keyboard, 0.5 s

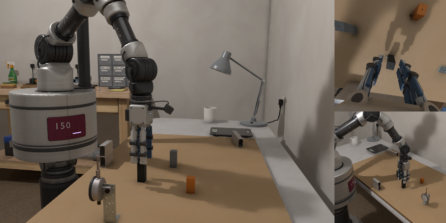R -76 286 904, 0 100 0, -21 0 -98, 49. Camera 373, 0 17 99, 100 -1 0

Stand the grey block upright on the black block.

> d54 r30 w69 z11
